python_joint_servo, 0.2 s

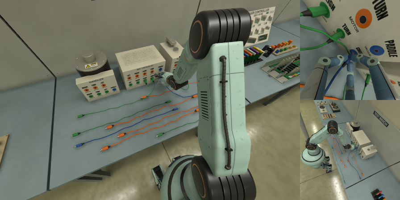R joints 17 35 119 -23 -34 72, 583 -131 59, 78 -3 -62, 27 -88 39, 11, tips 0 -15 146, 10 5 145, -12 8 146. Torso joints 280. Base. Head -22 55. Camera 39 183 670, 53 -21 -82, -38 -93 0
arm.servo_j([0.289, 0.605, 2.071, -0.397, -0.589, 1.264])
arm.gripper.move(0.011)
arm.move_thumb(0.000, -0.015, 0.146)
arm.move_index(0.010, 0.005, 0.145)
arm.move_middle(-0.012, 0.008, 0.146)
torso.move(0.280)
base.move(0.000, 0.000, 0.000)
head.move(-0.385, 0.961)

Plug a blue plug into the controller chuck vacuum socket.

arm.servo_j([0.289, 0.607, 2.068, -0.396, -0.590, 1.263])
arm.gripper.move(0.000)
arm.move_thumb(0.000, -0.013, 0.145)
arm.move_middle(-0.008, 0.006, 0.144)
